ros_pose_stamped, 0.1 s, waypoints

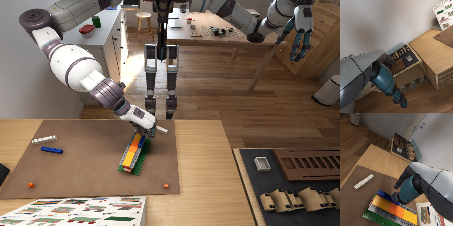R 720 -96 138, 1 0 -100, 29 96 0, 5, tips 21 40 153, 24 76 155, 9 55 93. L 454 544 412, 0 0 -100, -100 0 0, 119, tips 21 13 152, 30 -130 154, 6 -130 154. Base. Camera 1140 -51 748, -66 9 -74, 6 100 6
right_pose: {position: {x: 0.7204, y: -0.0962, z: 0.1381}, orientation: {x: 0.149, y: 0.989, z: 0.002, w: 0.003}}
right_gripper: {position: 0.0046}
right_thumb: {thumb_x: 0.0212, thumb_y: 0.0403, thumb_z: 0.1534}
right_index: {index_x: 0.0236, index_y: 0.0760, index_z: 0.1551}
right_middle: {middle_x: 0.0086, middle_y: 0.0546, middle_z: 0.0929}
left_pose: {position: {x: 0.4544, y: 0.5442, z: 0.4124}, orientation: {x: 0.707, y: -0.707, z: 0.001, w: 0.000}}
left_gripper: {position: 0.1190}
left_thumb: {thumb_x: 0.0214, thumb_y: 0.0135, thumb_z: 0.1519}
left_index: {index_x: 0.0299, index_y: -0.1296, index_z: 0.1536}
left_middle: {middle_x: 0.0057, middle_y: -0.1301, middle_z: 0.1545}
base: {forward: 0.0000, left: 0.0000, turn_left: 0.000}

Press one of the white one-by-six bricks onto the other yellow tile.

right_pose: {position: {x: 0.6867, y: -0.0762, z: 0.1445}, orientation: {x: -0.050, y: 0.999, z: 0.001, w: 0.000}}
right_gripper: {position: 0.0069}
right_thumb: {thumb_x: 0.0213, thumb_y: 0.0384, thumb_z: 0.1535}
right_index: {index_x: 0.0231, index_y: 0.0778, index_z: 0.1552}
right_middle: {middle_x: 0.0086, middle_y: 0.0549, middle_z: 0.0926}
left_pose: {position: {x: 0.4547, y: 0.5438, z: 0.4123}, orientation: {x: 0.707, y: -0.707, z: 0.000, w: 0.000}}
base: {forward: -0.0004, left: -0.0006, turn_left: 0.000}
